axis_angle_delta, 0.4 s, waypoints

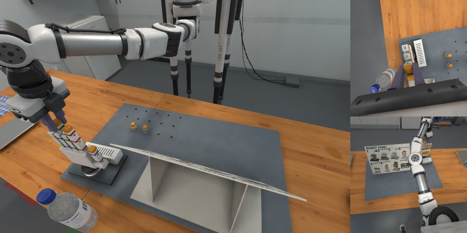R 922 -129 292, 4 -24 -97, -99 -14 0, 21. Base. Camera 1057 318 591, -63 -34 -70, -41 91 -8

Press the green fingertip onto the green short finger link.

position: 0.0 0.0 -0.7; gripper: 0.0
base: 0.0 0.0 0.0
